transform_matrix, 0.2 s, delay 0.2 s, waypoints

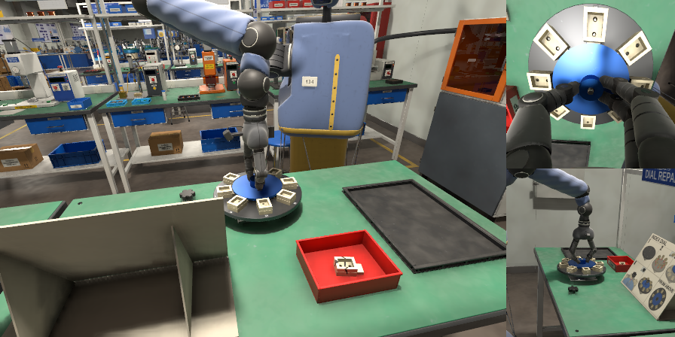R 708 -155 98, 0 0 -100, -91 -42 0, 30, tips 0 -29 176, 15 24 177, -15 23 177. Camera 1352 16 473, -86 -24 -46, -25 97 -4
matrix: 0.423 -0.906 0.002 0.708 -0.906 -0.423 0.001 -0.155 0.000 -0.002 -1.000 0.098; gripper: 0.030; thumb: 0.000 -0.029 0.176; index: 0.015 0.024 0.177; middle: -0.015 0.023 0.177

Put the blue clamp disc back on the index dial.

matrix: 0.423 -0.906 0.001 0.708 -0.906 -0.423 0.001 -0.155 0.000 -0.001 -1.000 0.095; gripper: 0.016; thumb: 0.000 -0.004 0.167; index: 0.015 0.004 0.170; middle: -0.015 0.004 0.170
